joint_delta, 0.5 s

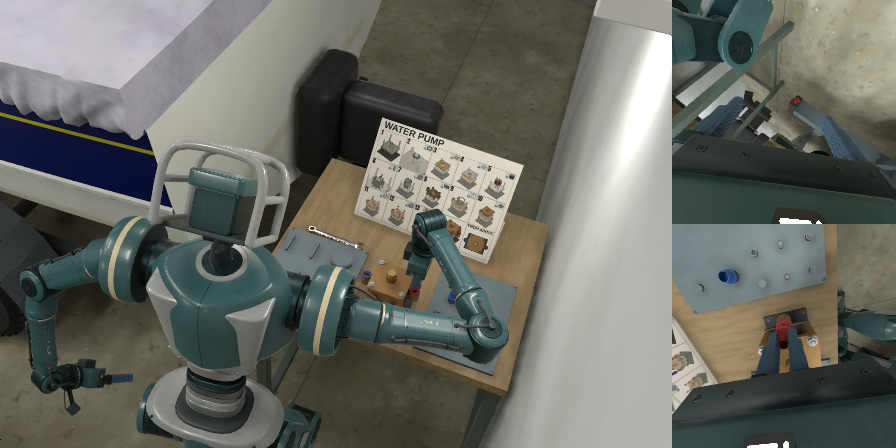R joints 45 78 -42 119 -96 97 133, 367 -366 941, 0 0 -100, -99 11 0, 13. L joints 5 57 -119 63 -103 -66 -159, 82 390 557, 61 -46 -64, 18 87 -46, 110. Torso joints 383. Base. Camera -761 -391 2283, 67 15 -72, 27 -96 6

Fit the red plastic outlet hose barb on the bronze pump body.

R479498488495480474496487 L500500500501500501500500
